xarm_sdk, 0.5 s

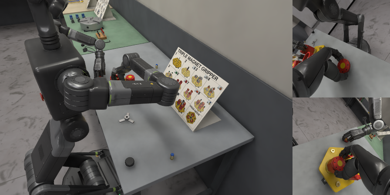R 294 106 923, 0 0 -100, -26 96 0, 51, tips 14 12 124, 24 79 125, 6 79 126, -11 43 56, -22 42 51. L 252 356 840, 0 0 -100, 54 84 0, 51, tips 15 -13 125, 24 -79 126, 6 -79 126, -10 -40 66, -21 -39 59. Base. Camera -58 -759 1597, 41 65 -65, 85 -53 0
right.set_servo_cartesian([294.5, 105.7, 923.5, 180.0, 0.0, -164.7])
right.set_gripper_position(455)
right.move_thumb(14.4, 12.4, 124.4)
right.move_index(23.8, 78.9, 125.3)
right.move_middle(5.7, 78.8, 126.0)
right.move_ring(-10.5, 42.6, 56.0)
right.move_little(-21.9, 41.6, 51.3)
left.set_servo_cartesian([251.9, 355.9, 839.8, 179.8, -0.2, 147.3])
left.set_gripper_position(449)
left.move_thumb(14.8, -13.2, 124.6)
left.move_index(23.6, -79.1, 125.6)
left.move_middle(6.1, -78.6, 125.8)
left.move_ring(-9.6, -40.1, 65.7)
left.move_little(-21.3, -38.7, 59.4)
base.move(0.0, 0.0, 0.0)

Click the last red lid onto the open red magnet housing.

right.set_servo_cartesian([298.1, 105.9, 947.4, 180.0, 0.0, -164.7])
right.set_gripper_position(582)
right.move_thumb(14.5, 5.7, 124.4)
right.move_index(23.8, 86.5, 125.4)
right.move_middle(5.8, 86.7, 125.0)
right.move_ring(-9.5, 40.1, 62.6)
right.move_little(-21.0, 38.4, 55.8)
left.set_servo_cartesian([251.9, 356.3, 845.6, 179.7, -0.2, 147.3])
left.set_gripper_position(295)
left.move_thumb(16.8, -35.2, 120.6)
left.move_index(22.8, -69.8, 123.8)
left.move_middle(6.1, -68.7, 122.6)
left.move_ring(-9.6, -40.1, 61.5)
left.move_little(-20.4, -38.8, 56.3)
